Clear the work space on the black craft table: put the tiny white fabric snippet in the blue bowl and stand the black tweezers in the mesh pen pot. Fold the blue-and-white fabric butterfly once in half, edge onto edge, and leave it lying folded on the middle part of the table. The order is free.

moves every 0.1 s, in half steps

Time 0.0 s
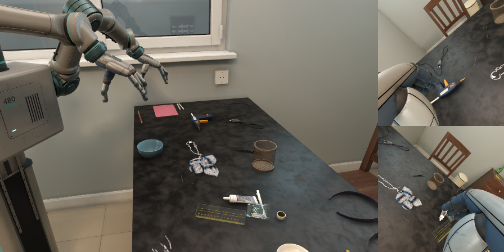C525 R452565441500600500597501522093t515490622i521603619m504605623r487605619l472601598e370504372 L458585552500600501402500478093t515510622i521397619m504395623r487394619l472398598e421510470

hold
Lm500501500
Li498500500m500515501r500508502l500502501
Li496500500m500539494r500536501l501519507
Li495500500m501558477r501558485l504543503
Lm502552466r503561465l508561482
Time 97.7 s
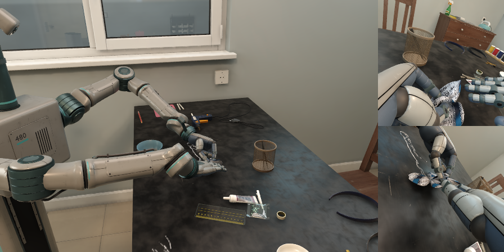C525 R510643434516598506555486583027t556604574i527640592m504650597r483641593l461620581e411591379 L517638466509554417401500489000t517453619i516438622m507467570r492471564l483469556e425580551

R540520506480492474500
R543520505477494470500
R543520505477494469500
R534518506480494472500
R524518511483494475500
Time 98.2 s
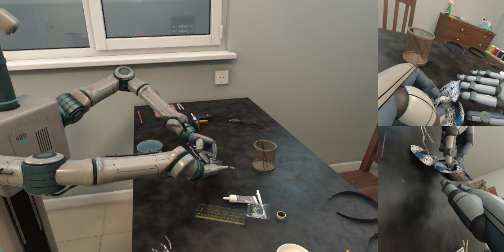C525 R521648435542590489546489588027t556604574i527640592m504650597r483641593l461620581e413594387 L517638466509554417401500489000t517453619i516438622m507467570r492471564l483469556e425580551

R510514520491496484500
R498514529
R489512532e501502504
R485510531
R491504518
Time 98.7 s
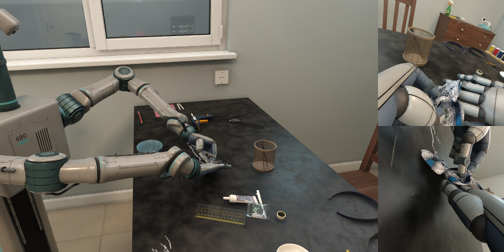C525 R520651442546588488544489589027t556604574i527640592m504650597r483641593l461620581e413595389 L517638466509554417401500489000t517453619i516438622m507467570r492471564l483469556e425580551

hold
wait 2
Lt500497499i501506499m500500501r500500501l500500502
Lt499506501i500502500m500500506r500500503l500499504
Lt498516503i499497501m500498512r500498510l500499511
Lt499518503i499495501m500497513r500499508l500500508
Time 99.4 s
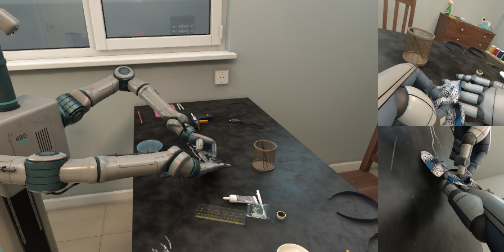C525 R520651442546588488544489589027t556604574i527640592m504650597r483641593l461620581e413595389 L517638466509554417401500489000t516459620i516439622m507467575r492471568l482469560e425580551

Lt499514502i499494501l500500506
Lm499498506r499499503
Lt500502500r499499503l500499502
Ll500499502
L500498500r500499503l500499502
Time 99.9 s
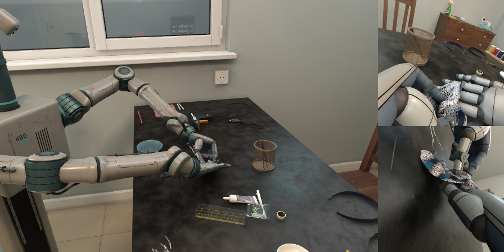C525 R520651442546588488544489589027t556604574i527640592m504650597r483641593l461620581e413595389 L517638466509554417401500489008t515472622i515433623m506464586r491469576l482468567e425580551

L499498502l500499502
hold
L499500502l500500503
L501496504502496501500
L499492510508490503500
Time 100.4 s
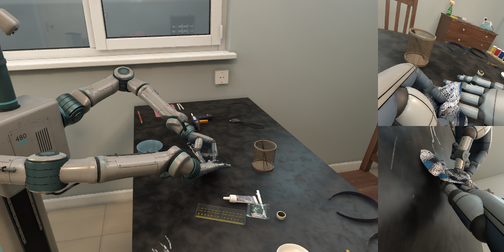C525 R520651442546588488544489589027t556604574i527640592m504650597r483641593l461620581e413595389 L517637467510556418401499487008t515472622i515433623m506464586r491469578l482468570e424580552

L492494516514484503500
L486496521516478503500
L481504523518474504500
L478510520520474505500
L482510515518476504500
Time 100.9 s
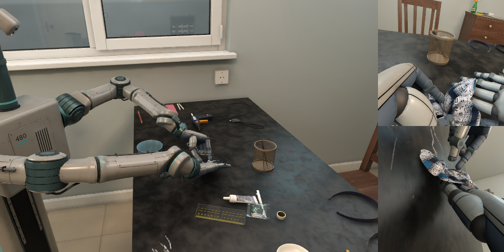C525 R520651442546588488544489589027t556604574i527640592m504650597r483641593l461620581e413595389 L513638473525568431406499466008t515472622i515433623m506464586r491469579l482468571e417592558

L485508512514482503500
L491506507508490503500
hold
L499502502502498501500
hold
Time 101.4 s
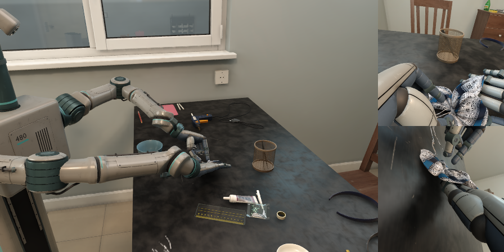C525 R520651442546588488544489589027t556604574i527640592m504650597r483641593l461620581e413595389 L511639474529572437409500459008t515472622i515433623m506464586r491469579l482468571e417593558

hold
L500510500505496504500t500504500i500496500
L502518501511492506500
L502520501511492506500
L502518501511492504500
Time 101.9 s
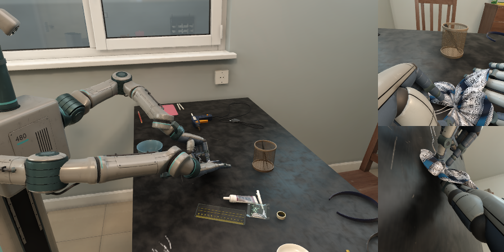C525 R520651442546588488544489589027t556604574i527640592m504650597r483641593l461620581e413595389 L512643475529577443411500454014t515475622i515429623m506464587r491469579l482468571e421586556

L501514503
L500512500
L500512500
L500512500
L500508500
